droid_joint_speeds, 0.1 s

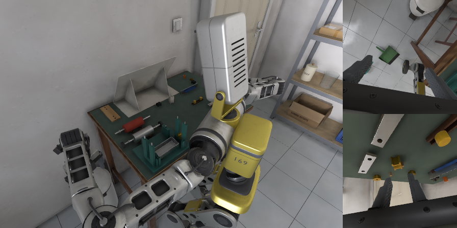R joints 103 124 -115 138 32 -80 -95, 249 -543 69, 30 -60 -74, 89 45 0, 33. L joints 112 74 -105 106 -83 94 -149, 400 371 141, 0 0 -100, 0 -100 0, 110. Torso joints 338. Base. Camera -56 574 805, 37 -66 -65, -86 -50 2

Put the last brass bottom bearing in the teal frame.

[-0.08, -0.07, -0.30, -0.09, -0.27, 0.20, 0.23, 0.70, 0.00, -0.01, 0.00, -0.01, 0.00, 0.00, 0.00, 0.00, -0.001, 0.000, 0.000, 0.00]
